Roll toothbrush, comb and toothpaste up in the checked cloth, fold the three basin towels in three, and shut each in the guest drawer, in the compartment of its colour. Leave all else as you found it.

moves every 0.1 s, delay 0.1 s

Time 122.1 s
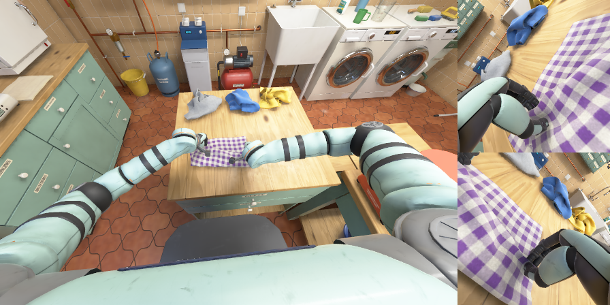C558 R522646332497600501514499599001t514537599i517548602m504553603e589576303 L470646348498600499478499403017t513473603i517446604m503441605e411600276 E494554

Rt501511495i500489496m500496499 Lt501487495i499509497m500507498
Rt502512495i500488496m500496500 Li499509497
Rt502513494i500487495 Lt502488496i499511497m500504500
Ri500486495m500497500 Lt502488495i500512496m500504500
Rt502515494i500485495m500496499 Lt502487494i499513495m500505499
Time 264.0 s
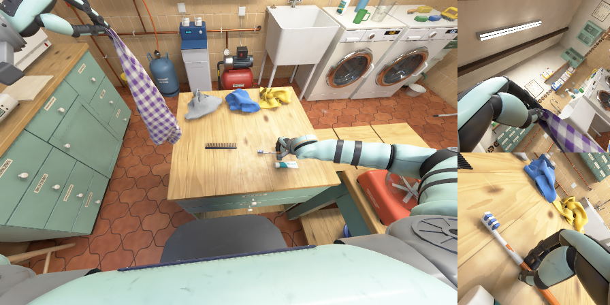C558 R560647338497600501496499600011t513524605i518549605m503547605e618571280 L437530341548565559458576450000t514459602i516452606m504463601e375571261 E494554

Rt500489499m501516498
Rm501508499
Rm500499500
Rt500505500m500498501
Rt500507501m500497501
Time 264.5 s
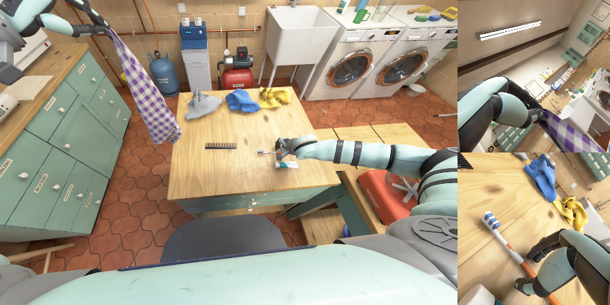C558 R560647338497600501496499600034t513513604i518557605m504562604e618571280 L437530341548565559458576450000t514459602i516452606m504463601e374571262 E494554

Rt500506501m500497501
Rt500500501m500501500
Rt500505500i499497500m500499500
Rt500509498i499494499m500497499
Rt500512498i499493499
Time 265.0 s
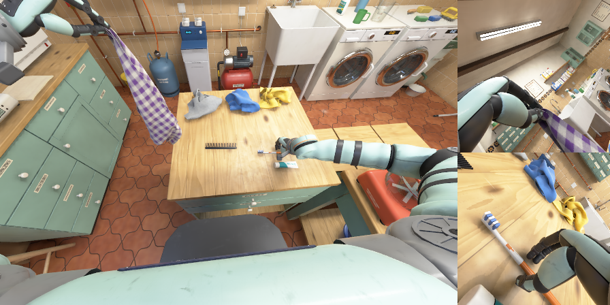C558 R560647338497600501496499600029t513517605i518557605m503561605e618571280 L437530341548565559458576450000t514459602i516452606m504463601e375571262 E494554

Rm500496499
Rt500496501i500505501m500501501
hold
Rt500492502i501507501m500502501
Rt499494501i501505500
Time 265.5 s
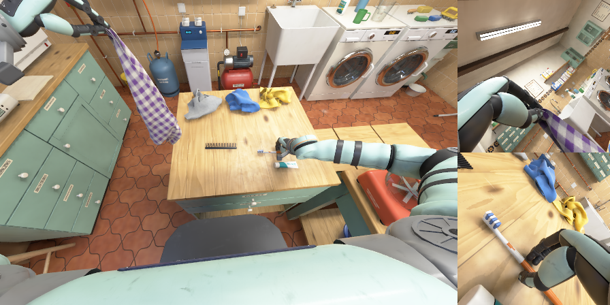C558 R560647338497600501496499600022t513522604i517556605m504558605e618571280 L437530341548565559458576450000t514459602i516452606m504463601e374571261 E494554

R501495499
R501488499t499496500i500501500
R500484499t500499500i500499500
R500484499t500501500
R501484499t500502500
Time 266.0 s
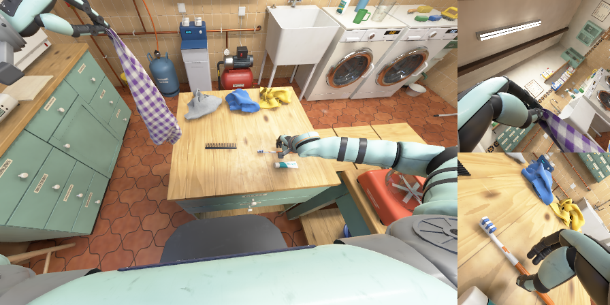C558 R561642338497600501496499600028t512518605i518559605m504559605e619568280 L437530341548565559458576450000t514459602i516452606m504463601e374571261 E494554

R500483499
R500487500
Rt500501500
R500498499
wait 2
R488499500500501500500t500498500i500502500m500502500e493503509
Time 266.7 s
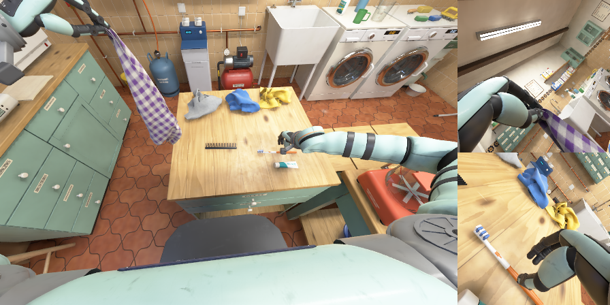C558 R561637338497600501496499600026t513520605i518559605m504559605e620565280 L437530341548565559458576450000t514459602i516452606m504463601e374571261 E494554

R469499502t500499500i499500500m500501500
R458499505500502500500t500497500i500503500m500503500
R456498506t500500499i500500501m500500499
R457497505500501500500t500497500i500504500m500503500
R458498504500502500500t501500500i500501500m500500499
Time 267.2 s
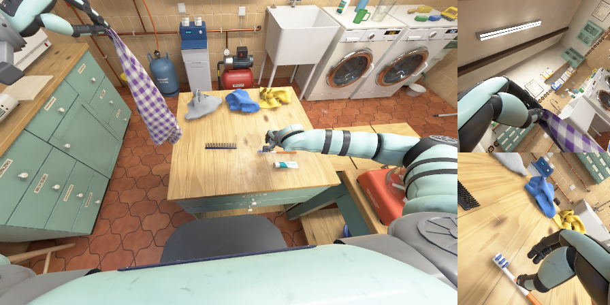C558 R544637341497600501499499600030t512518605i518561605m503561605e610572289 L437530341548565559458576450000t514459602i516452606m504463601e375571261 E494554

R459499503t500495500i500504499m500504500e466514519
R460500502501501501500t500499500i500501500m500501500e466512517
R459500503501502500500t500495500i500504500m500505501e463512516
R457500503t500499500i500501500m500501500
R457498504500501501500t500495500i500504500m500505500
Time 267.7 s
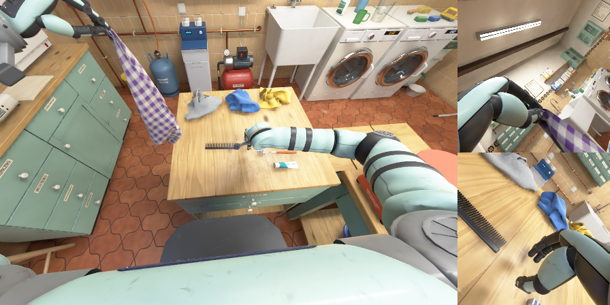C558 R521638344497600501502499600036t513515604i518564605m503564605e592580300 L437530341548565559458576450000t514459602i516452606m504463601e375571261 E494554

R459498504500502501500t500499500i500500501m500501500
R460498504t500495500i500504500m500505500
R459498505501501500500i500503500m500503500e458502508
R471502503501501500500e468501505
R489509501
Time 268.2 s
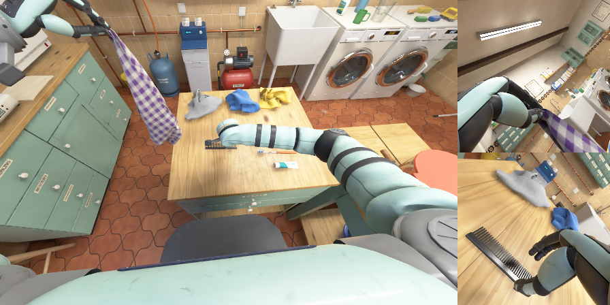C558 R497638347497600500505500600045t512510605i518568605m503569605e569584305 L437530340548565559458576450000t514459602i516452606m504463601e375571261 E494554

R500514499
R503516498
R502513498
R501508498
R500505499
